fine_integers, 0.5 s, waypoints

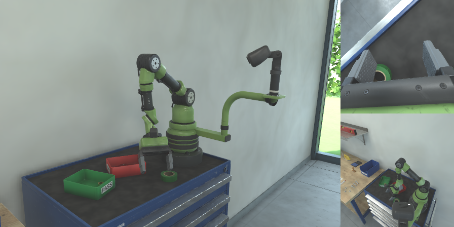R 261 104 69, 30 49 -82, 86 -51 1, 84. Camera 908 743 451, -73 -65 -21, -67 74 2
26104,10370,6888,-23833,-13613,-7600,8400

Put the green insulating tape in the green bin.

18361,9835,5996,-17821,-19187,-5842,8400
